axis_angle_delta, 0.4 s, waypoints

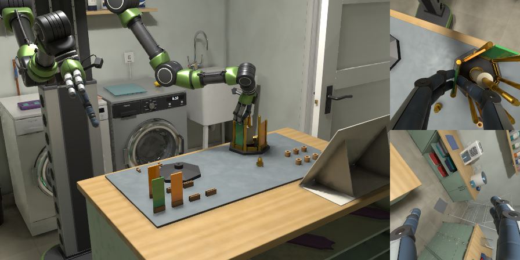R 845 -224 1294, 80 -4 -59, 53 -41 74, 126, tips 0 -75 146, 12 74 147, -12 74 147. L 461 578 1009, -23 -17 -96, -26 96 -11, 0, tips 0 9 144, 12 -6 147, -12 -7 146. Base. Camera 1840 -537 1573, -80 51 -32, 54 84 -2

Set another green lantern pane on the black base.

right position: 0.0 0.0 0.0; index: 0.0 0.0 0.0; middle: 0.0 0.0 0.0
left position: -0.1 0.0 -1.5; gripper: 0.1; thumb: 0.0 -1.8 -0.9; index: 0.0 1.8 -0.9; middle: 0.0 1.5 -0.7
base: 0.0 0.0 0.0
